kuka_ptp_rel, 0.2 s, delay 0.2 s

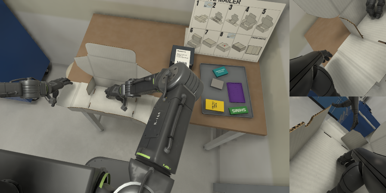R joints 90 16 -143 90 58 2 30, 463 -16 813, 1 2 -100, 24 97 3, 81, tips 12 -9 104, 17 86 105, 4 85 105, -11 87 102, -24 85 87. L joints 70 64 -110 117 30 -45 68, 429 239 839, -12 3 -99, -97 22 12, 81, tips 13 31 89, 17 -110 90, 3 -110 92, -10 -111 87, -26 -106 69. Torso joints 782. Base. Camera 124 -215 1652, 41 6 -91, 17 -98 1

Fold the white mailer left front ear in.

R: PTP_REL {A1 0.02, A2 -0.07, A3 -0.07, A4 -0.05, A5 0.02, A6 0.06, A7 0.05}
R: GRIP(79.5)
L: PTP_REL {A1 -5.29, A2 5.34, A3 -0.57, A4 3.65, A5 -10.99, A6 4.38, A7 2.20}
